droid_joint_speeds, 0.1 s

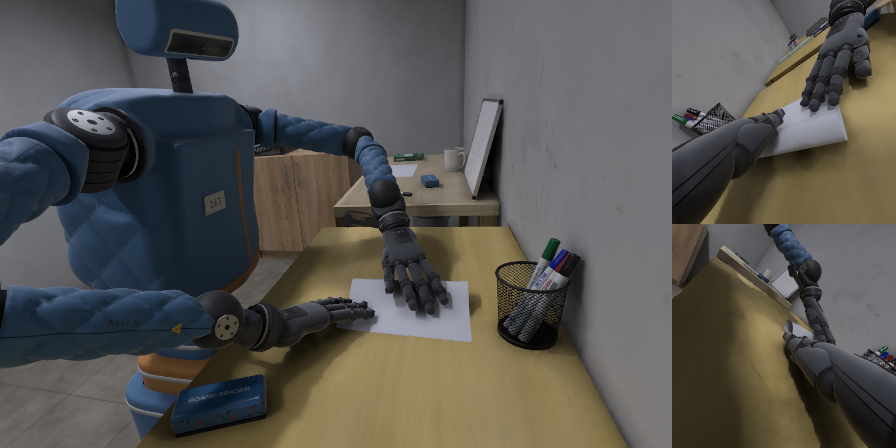R joints 62 76 -91 125 51 -10 7, 425 -215 708, 18 25 -95, 55 78 31, 29, tips 59 103 74, 33 143 96, 6 154 100, -22 145 97. L joints 88 20 -101 91 62 -29 20, 551 -64 732, 7 -15 -99, -43 88 -17, 26, tips 58 -103 74, 33 -143 96, 6 -148 107, -22 -144 97. Torso joints 230. Camera 615 -683 1100, -27 91 -32, 96 26 -9

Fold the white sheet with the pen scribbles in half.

[0.00, 0.00, 0.00, 0.00, 0.00, 0.00, 0.00, 0.72, 0.000, 0.000, 0.000, 0.000, 0.000, 0.000, 0.000, -0.013, 0.006, 0.000, 0.000, 0.000, 0.05, 0.48, 0.03, 0.48, 0.05, 0.15, -0.18, 0.74, 0.000, 0.000, 0.000, 0.000, 0.000, 0.000, 0.000, -0.025, -0.025, 0.000, 0.000, 0.000, 0.000]
